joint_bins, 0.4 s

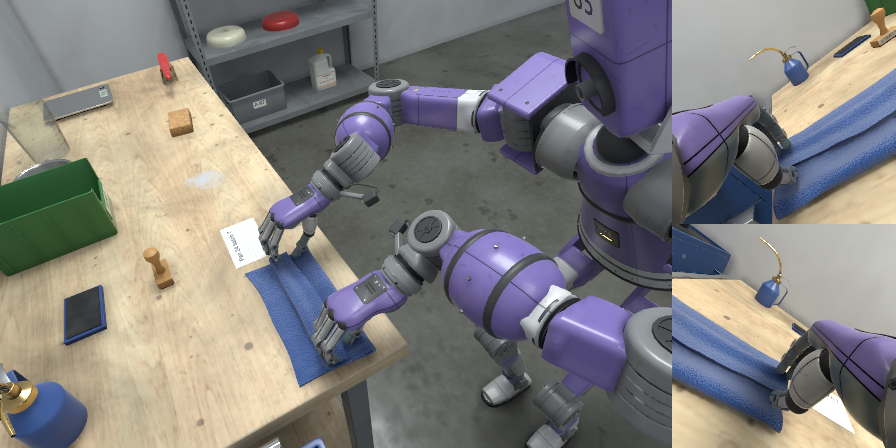R joints 102 69 -63 121 38 -63 60, 594 -263 184, 38 0 -93, 93 -2 38, 25, tips 15 27 124, 21 66 125, 4 66 125, -13 67 122. L joints 135 17 -101 106 38 -82 96, 599 -47 184, 37 -1 -93, -93 3 -37, 24, tips 15 -27 124, 21 -67 125, 4 -66 125, -12 -67 122. Torso joints 301. Camera 715 290 767, -28 -67 -69, -88 47 -10

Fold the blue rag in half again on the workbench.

132 120 129 115 132 129 120 73 128 126 128 128 130 128 128 129 128 128 129 128 127 127 130 115 130 136 119 72 128 129 128 128 126 128 128 126 128 128 126 128 128
